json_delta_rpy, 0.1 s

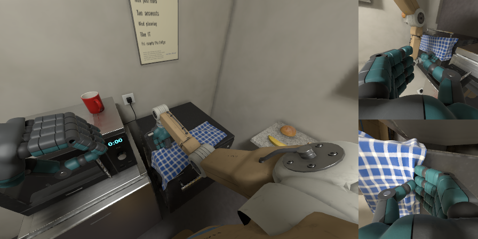R 601 -238 39, 1 0 -100, 99 10 1, 0, tips 0 -18 177, 43 1 182, 14 1 182, -14 1 182, -43 1 182. L 391 50 425, 8 -85 -51, -10 51 -86, 26, tips 0 27 180, 43 -24 183, 14 -24 183, -14 -24 183, -43 -24 183. Head -31 39. Camera 94 -44 690, 66 -41 -63, -52 -85 0

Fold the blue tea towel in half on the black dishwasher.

{"right": {"position": {"x": 6.0, "y": -1.4, "z": 0.4}, "rotation": {"roll": 0.0, "pitch": 0.1, "yaw": -0.5}}, "left": {"position": {"x": -0.4, "y": 0.0, "z": 0.1}}}
